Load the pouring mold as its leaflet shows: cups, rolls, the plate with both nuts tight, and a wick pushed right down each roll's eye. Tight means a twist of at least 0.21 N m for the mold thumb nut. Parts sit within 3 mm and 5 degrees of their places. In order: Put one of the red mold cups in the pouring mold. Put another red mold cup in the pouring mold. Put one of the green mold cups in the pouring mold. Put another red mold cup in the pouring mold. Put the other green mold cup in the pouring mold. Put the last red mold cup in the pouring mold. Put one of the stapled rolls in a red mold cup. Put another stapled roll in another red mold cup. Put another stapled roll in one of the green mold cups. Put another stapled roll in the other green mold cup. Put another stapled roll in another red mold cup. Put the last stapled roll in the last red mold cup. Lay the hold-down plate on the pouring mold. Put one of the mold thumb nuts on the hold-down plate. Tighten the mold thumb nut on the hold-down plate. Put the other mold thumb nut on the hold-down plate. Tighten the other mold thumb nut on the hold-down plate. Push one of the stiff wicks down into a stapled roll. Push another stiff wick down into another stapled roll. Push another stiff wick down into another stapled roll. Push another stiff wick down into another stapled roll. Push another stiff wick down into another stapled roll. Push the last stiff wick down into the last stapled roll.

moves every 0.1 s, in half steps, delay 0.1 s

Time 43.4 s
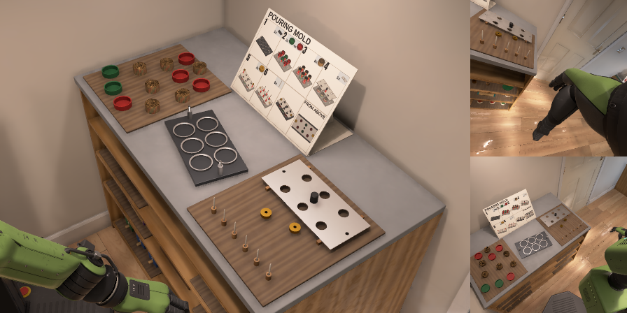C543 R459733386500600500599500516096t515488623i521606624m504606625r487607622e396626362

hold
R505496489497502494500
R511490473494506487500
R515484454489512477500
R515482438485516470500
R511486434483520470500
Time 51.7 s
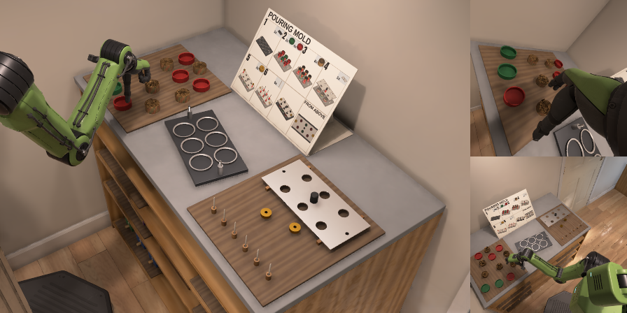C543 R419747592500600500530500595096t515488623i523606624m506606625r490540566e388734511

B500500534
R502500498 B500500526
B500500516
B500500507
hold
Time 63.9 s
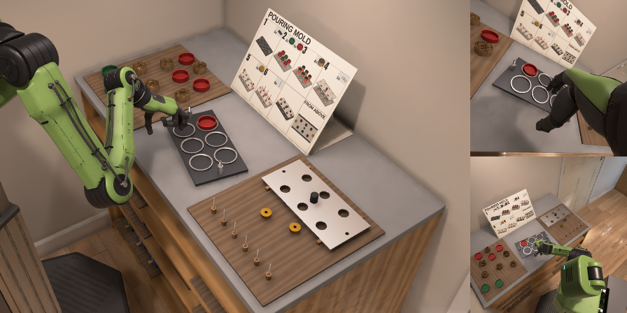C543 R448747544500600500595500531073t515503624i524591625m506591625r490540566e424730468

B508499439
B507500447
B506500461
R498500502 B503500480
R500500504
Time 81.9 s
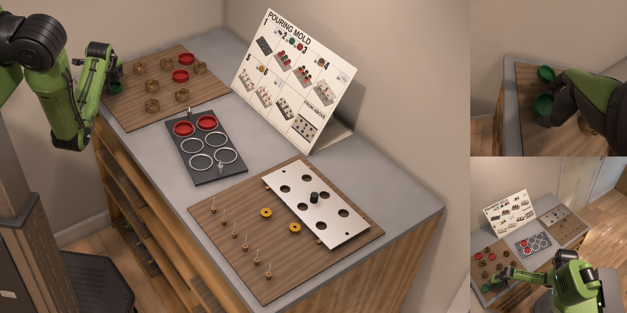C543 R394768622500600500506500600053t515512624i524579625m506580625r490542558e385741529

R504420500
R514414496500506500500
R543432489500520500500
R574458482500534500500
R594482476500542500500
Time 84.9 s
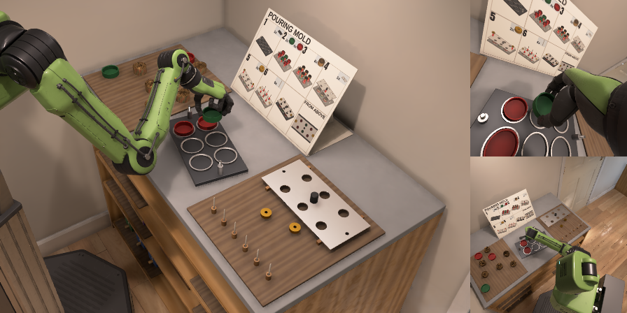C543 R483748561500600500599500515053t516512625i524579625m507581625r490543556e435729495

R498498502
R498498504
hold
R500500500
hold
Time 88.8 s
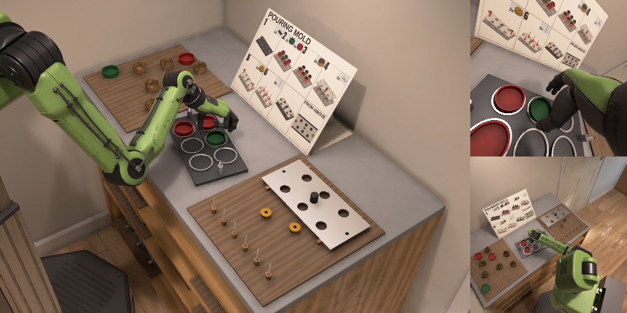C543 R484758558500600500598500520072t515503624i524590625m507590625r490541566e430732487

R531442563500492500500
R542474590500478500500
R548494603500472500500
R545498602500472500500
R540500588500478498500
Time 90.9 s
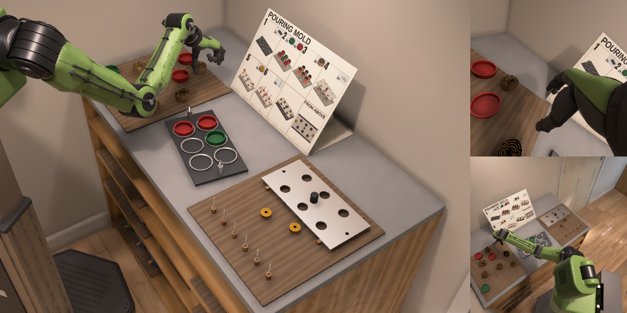C543 R471747628500600500576500565074t514502625i524591625m507591625r490541566e429722545

B500500560
B500500549
R502498498 B500500535
R502498498500502500500 B500500520
R502500498
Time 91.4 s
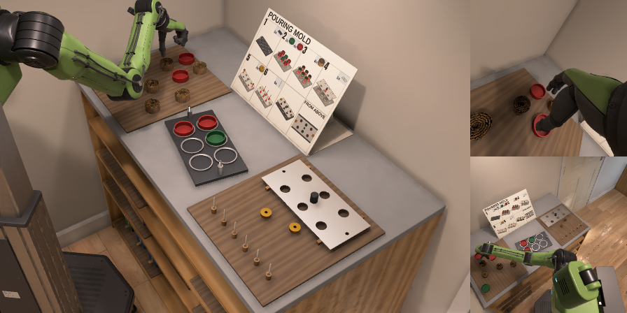C543 R443747651500600500561500579074t514502625i524591625m507591625r490541566e418722561

R504500498
R502500500
hold
hold
R498500500
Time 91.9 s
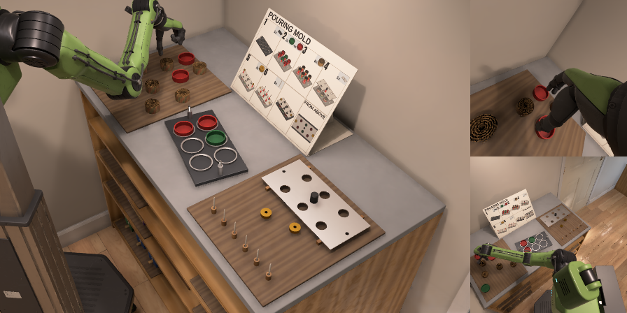C543 R441747652500600500561500579074t514502625i524591625m507591625r490541566e418722562

hold
hold
R517506524
R536512550
R545526565500498500500
R548540567500496500500
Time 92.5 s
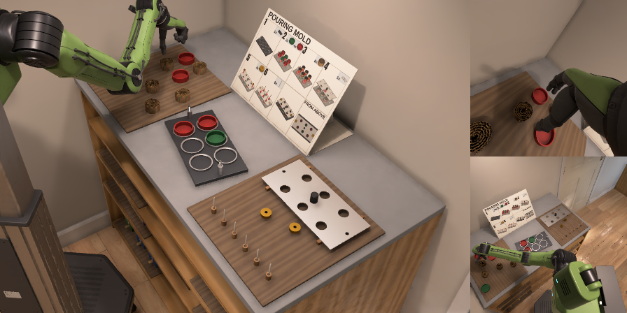C543 R445749657500600500561500579074t514502625i524591625m507591625r490541566e418718567

R540548552500494500500
R528550533
R516538516502496500500
hold
hold
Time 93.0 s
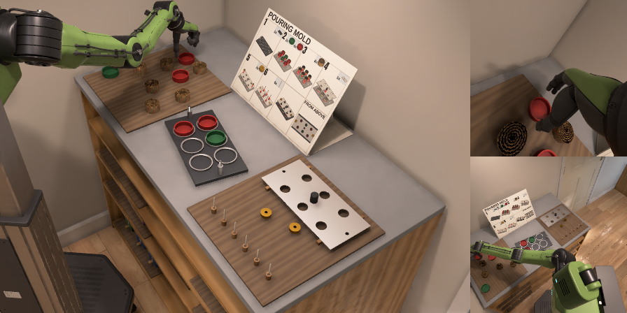C543 R453760669499600499558501582074t514502625i524591625m507591625r490541566e418706579

hold
hold
R500500500
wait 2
R500516500
R500532500502498500500
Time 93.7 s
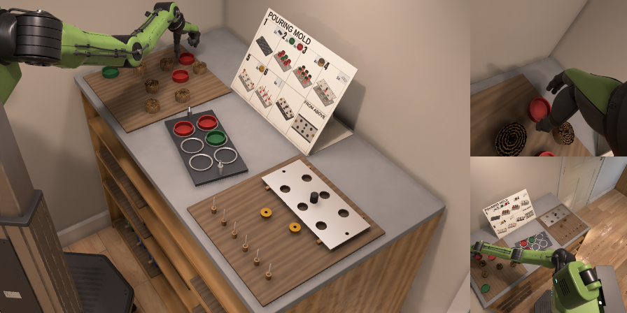C543 R454760669500600500558500582074t514502625i524591625m507591625r490541566e418706578

R498538500500496500500
R498534500500496500500
R500520500
R500506500
hold
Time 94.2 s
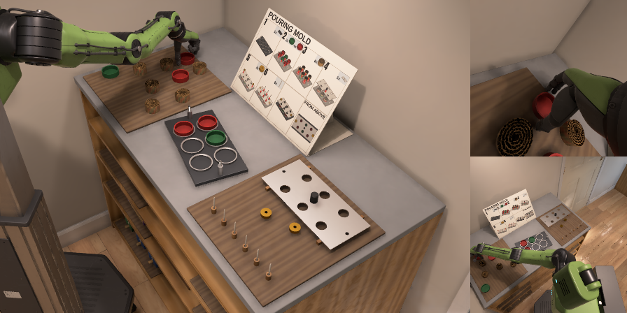C543 R454768669500600500556500583074t514502625i524591625m507591625r490541566e417704580

Rt501503500i500496500m500496500
Ri500495500m500495500
Rt500503500i500495500m500495500
Rt500503500i500495500m500495500
Rt500503500i500495500m500495500
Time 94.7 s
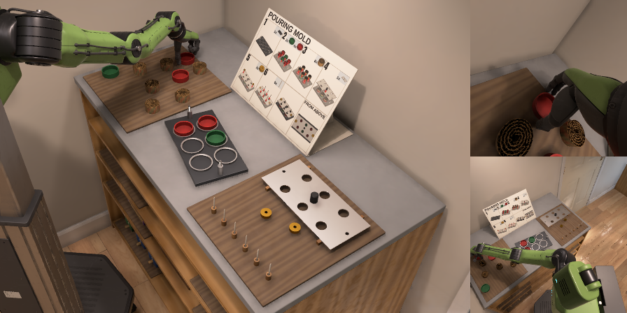C543 R454768669500600500556500583067t515504625i524586625m507587625r490541566e417704580

Rt500503500i500495500m500495500
Rt500503500i500495500m500495500
Rt500504500i500495500m500495500
Ri500495500m500495500
Rt500500499i499500500m499500500
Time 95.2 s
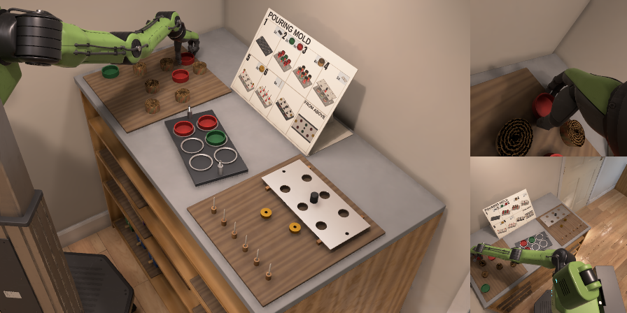C543 R454768669500600500556500583056t515508625i524579625m506580625r490541566e417704580

Rt500507500i499498500m500498500r500500499
Rt501515499i499495499m500495499r500500497
Rt501518499i499492499m500492498
Ri499491499r500500497
Rt500518498i499489499m500490498r500500497
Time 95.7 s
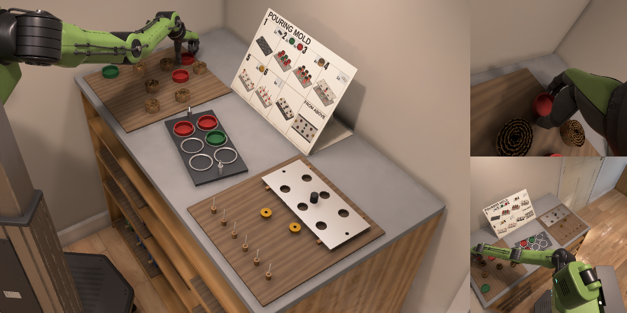C543 R454768669500600500556500583054t515510624i524579625m506579625r490541564e417704580

hold
Rr500500497
R500496500r500501497
R500470500500502500500
R500440498500504500500t501519498r500501497
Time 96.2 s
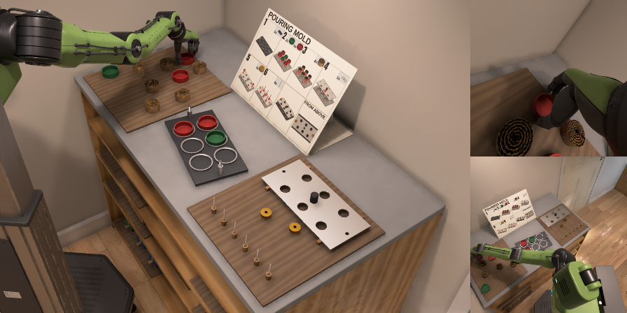C543 R454768669500600500556500583053t515510624i524577626m506578625r490541559e417704580

R499418494500506500500
R496414482500508500500
R491432455500512500500r500501499
R486460425498516500500
R484484405498518500500
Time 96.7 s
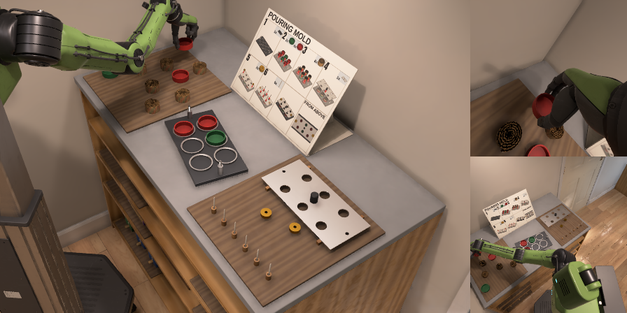C543 R453749665501600501561499579053t515510624i524577626m506578625r490542556e420711573

R483496397500520500500
R478502394498520502500
R478502394498520502500
R480502394498520500500
R483502397498520500500
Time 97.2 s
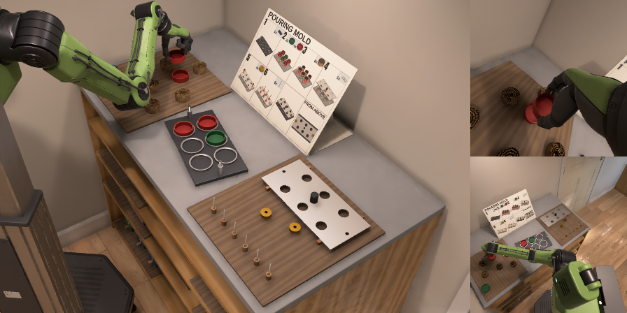C543 R448747638500600501574499567053t515510624i524577626m506578625r490543556e425725551

R484502411498518500500
R487504433498514500500
R492502461498508500500
R496502486498504500500
hold
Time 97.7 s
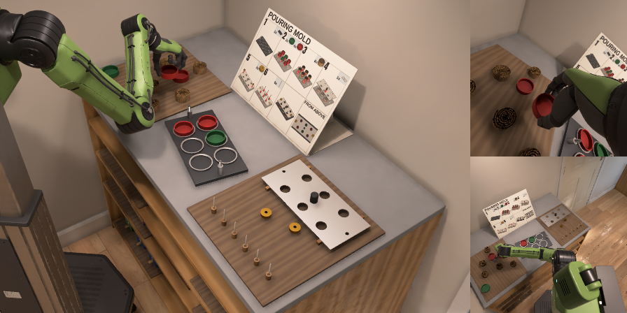C543 R444747617501600501583499556053t515510624i524577626m506578625r490543556e429729535

hold
hold
hold
B500500498
B500500489
B500500475
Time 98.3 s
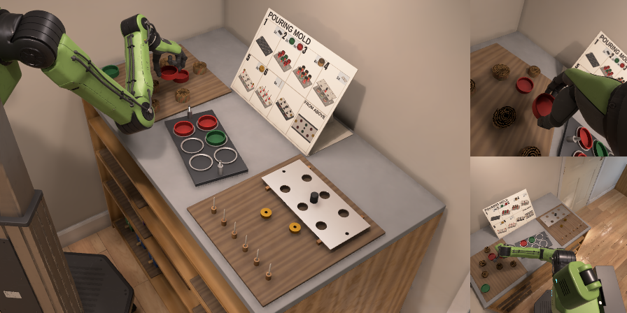C543 R444747617500600500583500556053t515510624i524577626m506578625r490543556e429729535

B500500461
R502500498 B500500449
B500500440
R500500498 B500500432
B500500426
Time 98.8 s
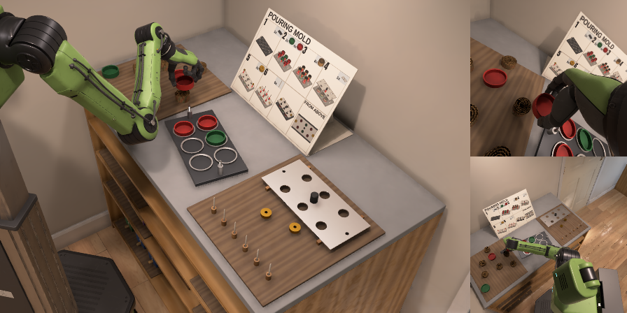C543 R461747600500600500590500543053t515510624i524577626m506578625r490543556e433729521

B500500424
B500500425
B500500428
B500500432
B500500440
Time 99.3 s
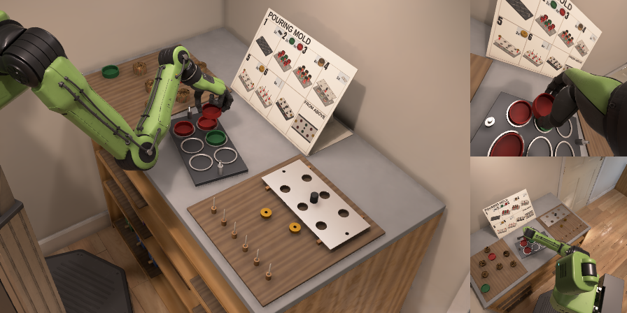C543 R483748564500600500599500516053t515510624i524577626m506578625r490543556e435729496

B500500450
B500500463
B500500476
R500500502 B500500490
R498500504
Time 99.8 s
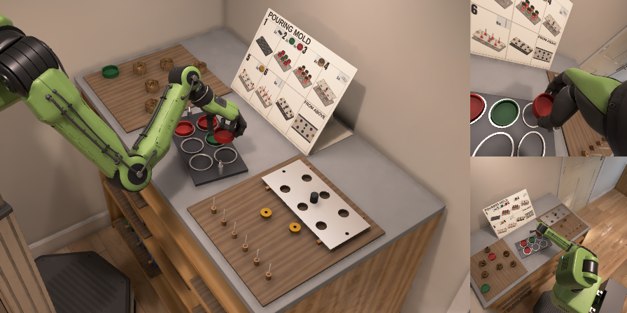C543 R492748541500600500600500500053t515510624i524577626m506578625r490543556e433729480

hold
hold
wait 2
R500500500500500500500
hold
hold
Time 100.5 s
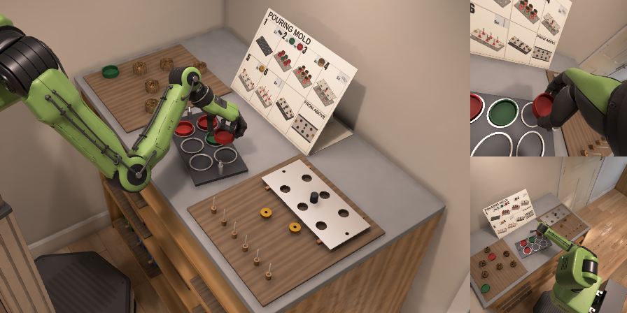C543 R492748540500600500600500499053t515510624i524577626m506578625r490543556e433729480

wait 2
R500524500500496500500
R502548502500492500500
R502562500500490500500
R502560500500488500500
R500552500500490500500
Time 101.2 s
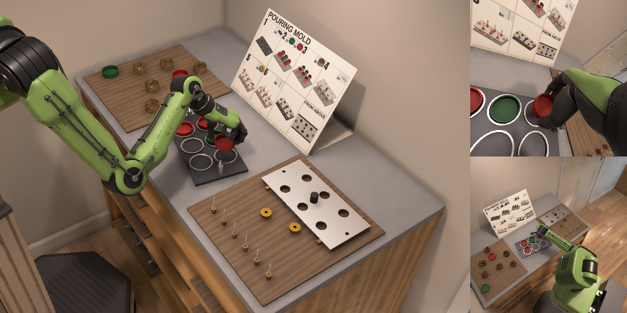C543 R492756540500600500600500504053t515510624i524577626m506578625r490543556e430731478

R500538502500492500500
R500530500500494500500
R500522500t501514499i499493499m500493499
R498512500500498500500t500505500i500498500m500498500
R498504500t500499500i500501500m500501500
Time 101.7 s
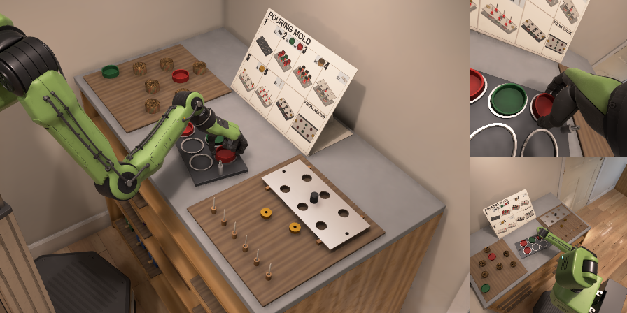C543 R492766540500600500599500511053t515510624i524577626m506578625r490543556e427732477

Rt500498500i500502500m500502500
Rt500497500i500503500m500503500
Rt500496500i500504500m500505500
Rt500495500i500509500m500511500r500498504
Rt500498500m500512501r500497506
